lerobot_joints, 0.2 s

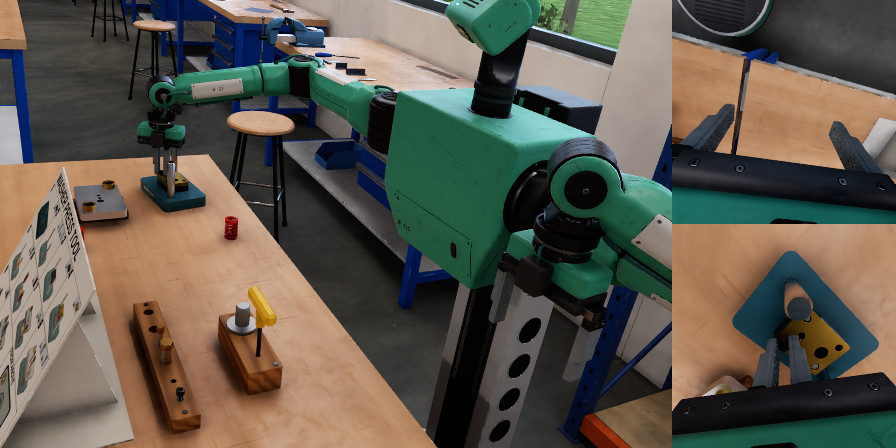R joints 86 93 -94 82 -88 82 111, 430 -737 950, 0 0 -100, -85 53 0, 12. L joints 106 90 -73 132 -67 114 -133, 332 417 1172, 0 0 -100, 0 100 0, 110. Torso joints 652. Base. Camera 892 802 1592, -50 -75 -43, -85 51 11
{"right_j1.pos": 86.1, "right_j2.pos": 92.8, "right_j3.pos": -94.3, "right_j4.pos": 82.2, "right_j5.pos": -88.4, "right_j6.pos": 81.6, "right_j7.pos": 111.5, "right_grip.pos": 11, "left_j1.pos": 105.7, "left_j2.pos": 89.6, "left_j3.pos": -72.6, "left_j4.pos": 131.7, "left_j5.pos": -66.6, "left_j6.pos": 114.0, "left_j7.pos": -132.9, "left_grip.pos": 100, "t1.pos": 651.9, "forward.pos": 0.0, "left.pos": 0.0, "turn_left.pos": 0.0}

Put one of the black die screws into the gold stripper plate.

{"right_j1.pos": 86.1, "right_j2.pos": 92.8, "right_j3.pos": -94.6, "right_j4.pos": 82.2, "right_j5.pos": -88.5, "right_j6.pos": 81.4, "right_j7.pos": 138.7, "right_grip.pos": 0, "left_j1.pos": 105.7, "left_j2.pos": 89.6, "left_j3.pos": -72.6, "left_j4.pos": 131.6, "left_j5.pos": -66.5, "left_j6.pos": 114.1, "left_j7.pos": -132.8, "left_grip.pos": 100, "t1.pos": 651.2, "forward.pos": 0.1, "left.pos": 0.0, "turn_left.pos": 0.0}
